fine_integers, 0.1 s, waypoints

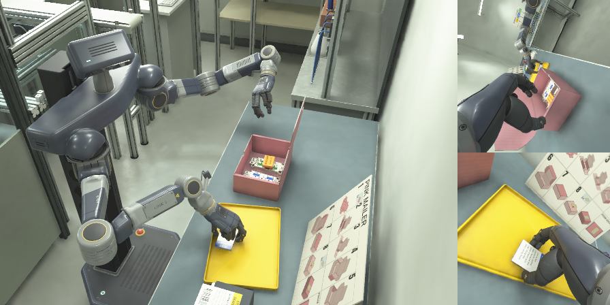R 510 -173 868, 1 -1 -100, 100 8 1, 56, tips 14 10 124, 24 81 125, 7 82 125, -10 40 66, -21 39 60. L 498 335 1013, 37 -40 -84, 31 91 -29, 52, tips 15 -13 124, 24 -80 125, 6 -80 125, -10 -40 66, -22 -39 60. Base. Camera 782 -1012 1954, -23 73 -64, 95 31 0
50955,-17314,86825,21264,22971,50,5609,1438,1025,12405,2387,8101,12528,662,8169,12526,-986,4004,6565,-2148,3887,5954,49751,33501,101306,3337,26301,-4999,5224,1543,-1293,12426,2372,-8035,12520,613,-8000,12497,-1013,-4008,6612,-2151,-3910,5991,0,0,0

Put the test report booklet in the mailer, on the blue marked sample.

50975,-17345,86478,21251,22919,118,3842,1534,1135,12404,2397,7968,12536,660,7387,12527,-991,4008,6486,-2120,3902,5865,49786,33490,101254,3339,26358,-4936,5229,1531,-1262,12428,2364,-8011,12532,608,-7965,12503,-1019,-4098,6691,-2115,-3913,5898,8,-25,0
